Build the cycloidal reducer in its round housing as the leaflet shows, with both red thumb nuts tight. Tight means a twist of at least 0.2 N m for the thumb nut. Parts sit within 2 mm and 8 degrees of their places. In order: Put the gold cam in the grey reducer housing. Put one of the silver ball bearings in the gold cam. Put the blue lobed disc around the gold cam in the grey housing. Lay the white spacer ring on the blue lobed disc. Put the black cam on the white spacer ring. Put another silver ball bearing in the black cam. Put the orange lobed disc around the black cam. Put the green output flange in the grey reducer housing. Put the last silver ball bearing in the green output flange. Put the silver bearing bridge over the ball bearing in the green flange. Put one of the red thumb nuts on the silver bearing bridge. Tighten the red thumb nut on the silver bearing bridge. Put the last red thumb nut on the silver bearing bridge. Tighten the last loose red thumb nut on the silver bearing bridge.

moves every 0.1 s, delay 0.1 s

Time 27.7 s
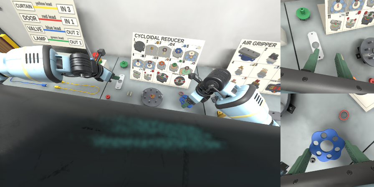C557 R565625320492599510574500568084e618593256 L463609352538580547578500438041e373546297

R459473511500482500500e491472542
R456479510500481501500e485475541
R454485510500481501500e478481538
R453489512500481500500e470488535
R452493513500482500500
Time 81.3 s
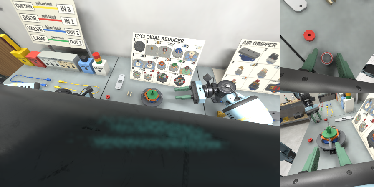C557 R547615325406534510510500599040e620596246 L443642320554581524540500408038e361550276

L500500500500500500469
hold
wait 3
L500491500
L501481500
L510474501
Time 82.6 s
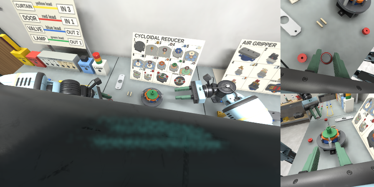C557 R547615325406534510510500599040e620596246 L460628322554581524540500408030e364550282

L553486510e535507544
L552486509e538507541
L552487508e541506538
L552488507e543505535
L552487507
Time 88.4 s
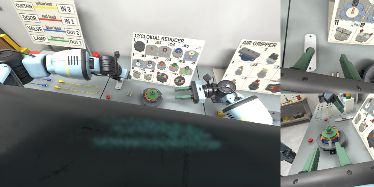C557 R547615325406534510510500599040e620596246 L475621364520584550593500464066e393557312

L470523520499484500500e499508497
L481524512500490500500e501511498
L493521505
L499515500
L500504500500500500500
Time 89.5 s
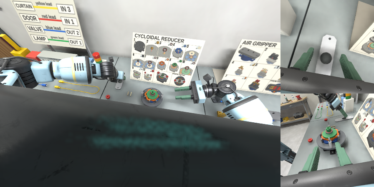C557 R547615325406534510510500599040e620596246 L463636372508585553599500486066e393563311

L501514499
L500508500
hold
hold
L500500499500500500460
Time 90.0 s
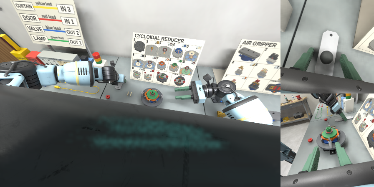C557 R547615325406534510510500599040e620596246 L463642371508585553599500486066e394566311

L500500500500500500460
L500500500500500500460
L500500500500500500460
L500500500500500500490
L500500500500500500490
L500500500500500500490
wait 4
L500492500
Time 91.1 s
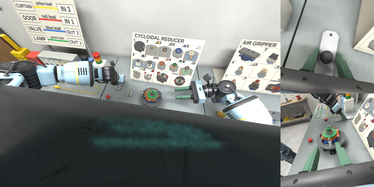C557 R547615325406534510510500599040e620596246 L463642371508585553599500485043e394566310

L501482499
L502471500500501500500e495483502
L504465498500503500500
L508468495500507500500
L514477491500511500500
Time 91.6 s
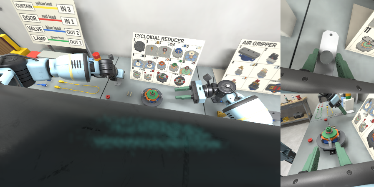C557 R547615326406534510510500599040e620596246 L464629370509585553598500482043e392560311

L519483489500515500500
L521485488500518500500
L522486486500518500500
L521485485500518500500
L522485484500518500500e501488504
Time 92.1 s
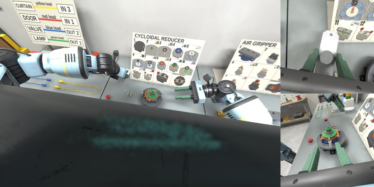C557 R547615325406534510510500599040e620596246 L474620364524585547589500454043e391555311

L522486485500518500500
L522487485500518500500
L522487486500518500500
L522489485499519500500
L523491485499519500500
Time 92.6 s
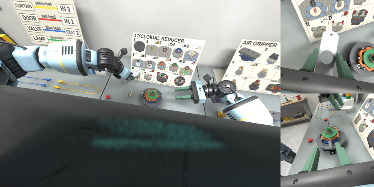C557 R547615325406534510510500599040e620596246 L486613355538585537568501427043e392550313

L522493485500518500500
L522494484500518499500e510493506
L522495483500518499500
L522497483500518500500
L522499483500518500500
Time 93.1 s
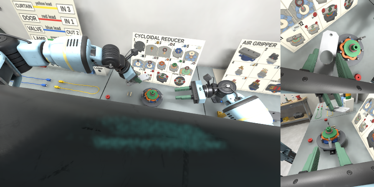C557 R547615325406534510510500599040e620596246 L498610346549585521540500408043e397547316

L523500484500518500500
L523501484500518500500
L524502483500518500500
L524501483500518500500
L523501483500518500500
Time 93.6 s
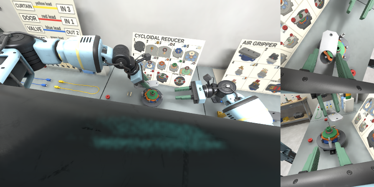C557 R547615325406534510510500599040e620596246 L511610337553585504507501400043e406548320

L520504484500516500500
L516507486500513500500e517504504
L509511491500508500500e511505502
L503513497e505506500
L500512499e501506500
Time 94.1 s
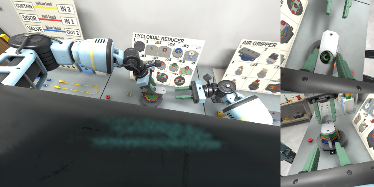C557 R547615326406534510510500599040e620596246 L519613331552585492484501401043e416550323

L500505500
L500502500
hold
hold
L499500500
hold
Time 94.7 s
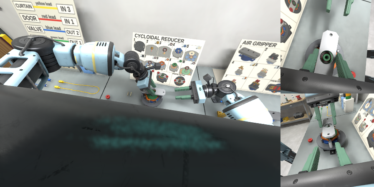C557 R547615325406534510510500599040e620596246 L519616331552585492484501401043e416552323

hold
L500501499500501500500
L499502499500502500500
L499505499
L500507500
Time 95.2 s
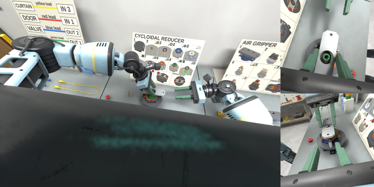C557 R547615325406534510510500599040e620596246 L519617331552585491482501402043e416553323

L500509500
L500509500
L500511500
L499511500
hold
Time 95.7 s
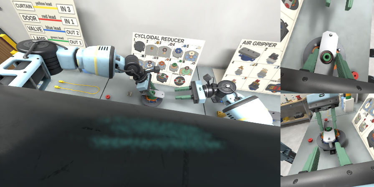C557 R547615325406534510510500599040e620596246 L519622330552585491482501402043e417555323

L499502500
hold
hold
L500501500500501500515
L500501500500501500510
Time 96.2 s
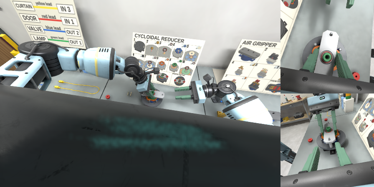C557 R547615325406534510510500599040e620596246 L519623331552585491482501402044e417556323

L500500500500500500500
hold
hold
hold
R504499502499505497500 L499490500
R508498504499511494500 L494481500500499501495
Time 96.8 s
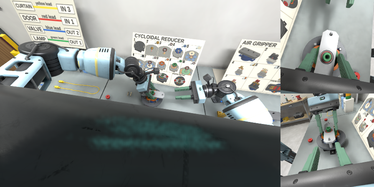C557 R547615325406534510510500599040e620596246 L518623330552585491482501402053e417556323

R511498504498514493500 L478486501501495505500
R512498504498515493500 L461499502501491509500
R512498505498516492500 L450507504500488511500e471486492
R512498506497516492500 L447510505500488512500e471487490
R513498505497516493500 L447512506500488512500e473491489
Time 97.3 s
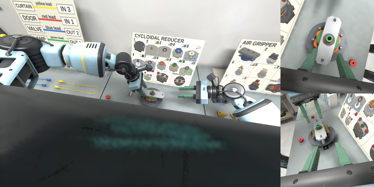C557 R553614328417546531535500594040e627589240 L504620331543590497494500400048e407550321

R514497505497516493500 L447512506500487512500e474493488
R514498504496516493500 L446511505499487512500
R514497504495516494500 L447509504498488512500
R514497503495516494500 L446509503498487513500
R514497503495516494500 L446509503497487513500
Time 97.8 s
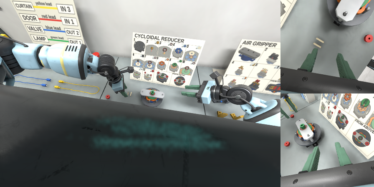C557 R560613330436559549561500579040e633582236 L475625334523597504517500401048e392546314

R514497504494516494500 L445509504497487512500e480495486
R514498504493516495500 L447511504496488511500e483496487
R514498504493516495500 L461515502497491508500e490501491
R513497503494516495500 L477518500498495505500
R514497503494516496500 L490513499499498503500
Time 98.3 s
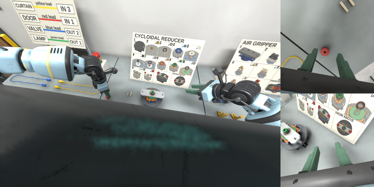C557 R567612332458570558581500558040e634580237 L448631336502600501538500408048e383545307

R514497502493516497500
R513496501493515497500
R511497500494513497500 L501500500
R507499500496508498500
hold
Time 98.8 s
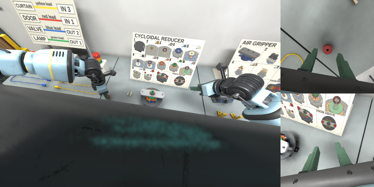C557 R574610333479579558594500533040e632582242 L446635336500600500540500408048e383546307

hold
hold
L500505500
L501510500
L500514500
L500514501
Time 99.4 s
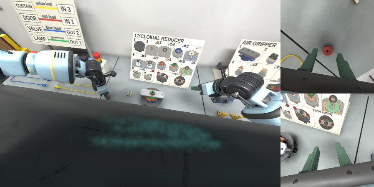C557 R575610333481580557595500531040e631582243 L446636336500600500540500408048e383547307

L500513501
L500510500
hold
L500501500
hold
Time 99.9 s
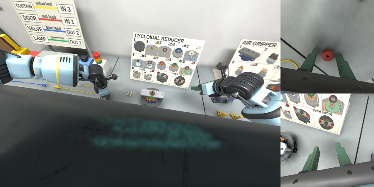C557 R575610333481580557595500531040e631582242 L446643336500600500540500408048e385550308

L500500500500500500460
L500500500500500500460
L500500500500500500460
L500500500500500500466
hold
hold
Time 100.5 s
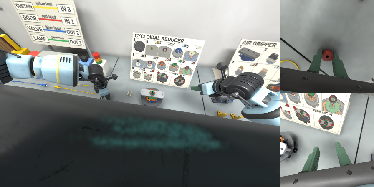C557 R575610333481580557595500531040e631582243 L446643336500600500540500408026e385550308

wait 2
L500491501
L501481501
L507473500500496500500
L515472499500492500500
L523477499500487500500e512490511
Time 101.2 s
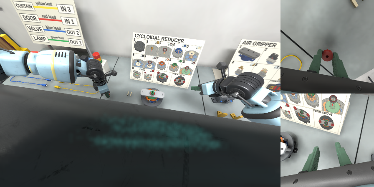C557 R575610333481580557595500531040e632582243 L448634336500600500543500410026e384547307

L529484498500483500500e518493515
L532487498500481500500e521496516
L532485500500481500500
L532486499500481500500
L532487499500481500500
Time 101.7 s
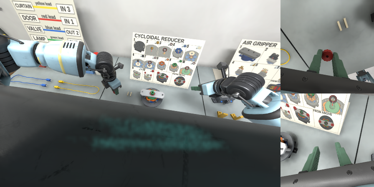C557 R575609333481580557595500531040e632582242 L462626335500600500567501426026e393544314

L532488499500481500500
L531488499500481500500
L532488499500481499500
L531487499500481500500
L531486499500481500500e528493509
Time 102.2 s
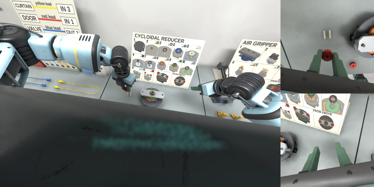C557 R575609333481580557595500531040e632582242 L481618335500600500590500457026e406543321

L532486499500482500500e529492508
L532486499500482500500e529493507
L532488499500481500500
L529490499500483500500
L524494498500482500500
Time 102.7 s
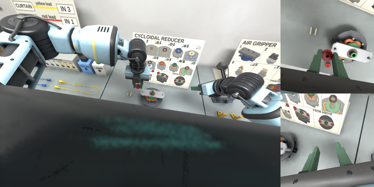C557 R575610333481580557595500531040e631582242 L498611334499600500600501491026e422540325

L513497498501470499500
L504500499501455499500
L499500500500448499500
L499500500499446500500e500498500
L500500500499446500500
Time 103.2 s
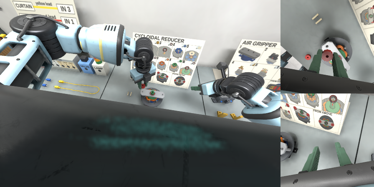C557 R575610333481580557595500531040e632582242 L503610334500600500581500559026e427540326

L501500500500450500500
L500502499500468500500
L500503499
hold
hold
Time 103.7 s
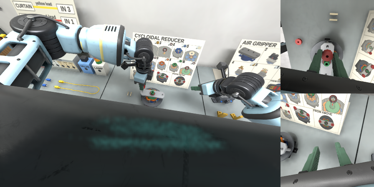C557 R575610333481580557595500531040e632582242 L502611334500600500535500594026e427540326

hold
L500505500
L500511500
L499517501500499501500
L499519501500500500500
L500515500500502500500
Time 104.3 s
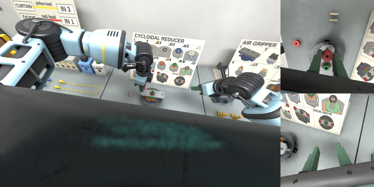C557 R575610333481580557595500531040e632582242 L502616334499600500534501594026e428542326

L500510501500505500500
L500507500500509500500
L499507499500511500500
hold
L500503500500502500500
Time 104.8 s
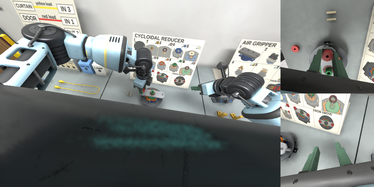C557 R575610333481580557595500531040e631582243 L502621334500600500547500588026e428545326

L499501501
hold
L499501501500504500500
L499501501500522500500
L499501500500542500500e502496500
L499501500501552500500
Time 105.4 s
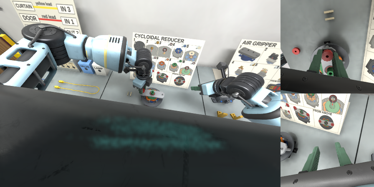C557 R575610333481580557595500531040e631582242 L502621334500600500558500581026e428546326

L499501500500553500500
L499501500500553500500
L499501500500554500500
L499501500500554500500
L499501499500554500500e501496501
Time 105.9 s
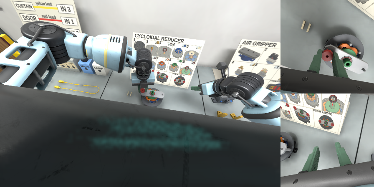C557 R575610333481580557595500531040e631582242 L503621334500600500600500497026e429544326

L499501499500553500500
L499502499500553500500
L499502499500554500500
L499502499500554500500
L499502499500554500500e501497500
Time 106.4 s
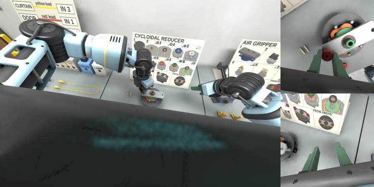C557 R575610333481580557595500531040e631582242 L503621333500600500561500421026e429543326

L499502499500554500500
L498502500500554500500
L498503500500553500500
L498503500500553500500
L498503500500554501500
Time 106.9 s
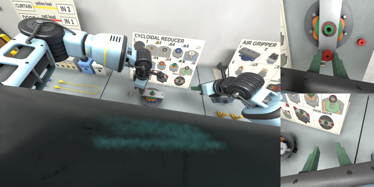C557 R575610333481580557595500531040e631582242 L502621333501600500458500409026e429542326

L499503500500554501500e502497500
L499502500500554500500
L499502500500553500500
L499502500500553501500
L499502500500554500500
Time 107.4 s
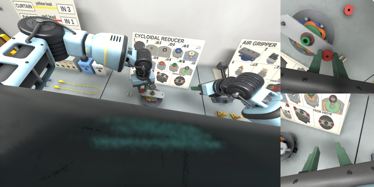C557 R575610333481580557595500531040e631582242 L502621334501600500401501486026e429542326

L499502500500554500500
L499502500500553501500e502497500
L499502500500553501500
L499502501500554500500
L499502501500550500500
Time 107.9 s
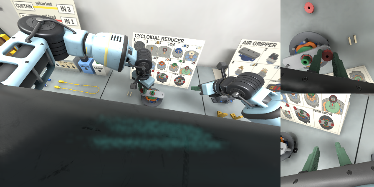C557 R575610333481580557595500531040e631582242 L502621334500600500426501568026e430541326

L499502501501531500500
L499502501501512500500
hold
hold
L499502501500500501514
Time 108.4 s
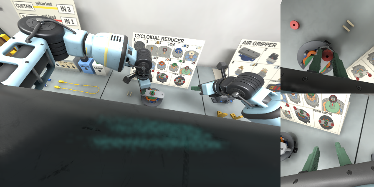C557 R575610333481580557595500531040e631582243 L502621334500600500476501597026e429541326

L499502501500500501508
hold
hold
L500499499500496499500
L500500499500477500500
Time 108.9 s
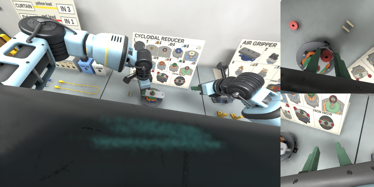C557 R575610333481580557595500531040e632582242 L502622334499600500476500597034e430542326

L500500500500457500500e501497500
L501499500500447500500
L500499500500445500500
L500501499500445500500
L500500500500445500500
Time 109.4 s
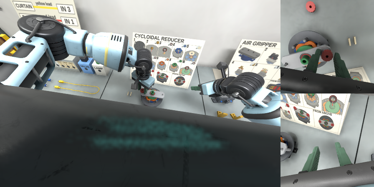C557 R575610333481580557595500531040e631582242 L502621334500600500417500556034e430541326

L500500500500445500500
L499500500500445500500e499499500
L499500500500445500500
L500500500500445500500
L500500500500445500500
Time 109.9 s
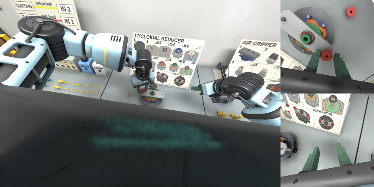C557 R575610333481580557595500531040e631582242 L502621333500600500409500459034e429542326

L500500501500445500500
L500501500500445500500e500499500
L500501500500445500500
L500500500501445500500
L500500500500445500500
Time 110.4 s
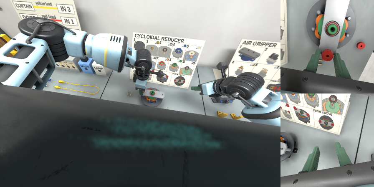C557 R575610333481580557595500531040e632582242 L502621333500600500488500401034e429542326

L500500500500445500500
L500500500500445500500
L501500500500445500500e501499500
L500500500500445500500
L500500500500445500500
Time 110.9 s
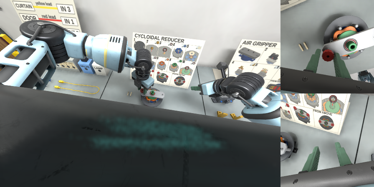C557 R575610333481580557595500531040e632582242 L502621334500600500579500438034e429543326

L500501499500445500500
L500500500500445500500
L500500500500445500500e501500500
L500500500500445500500
L500500500500445500500
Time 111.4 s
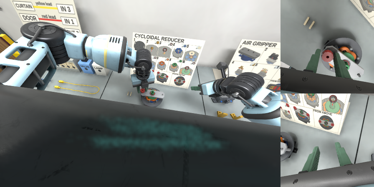C557 R575610333481580557595500531040e632582242 L502621334500600500594500535034e428544326

L500500500500445500500
L500500500500449500500
L500500500500468500500
hold
L500500500500498500500
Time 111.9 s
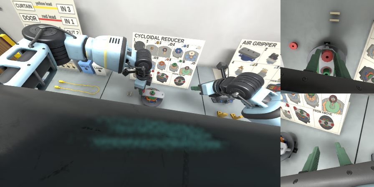C557 R575610333481580557595500531040e631582242 L502621334500600500532500595034e428546326

L500500500500500500466
hold
hold
hold
L500500500500504500500
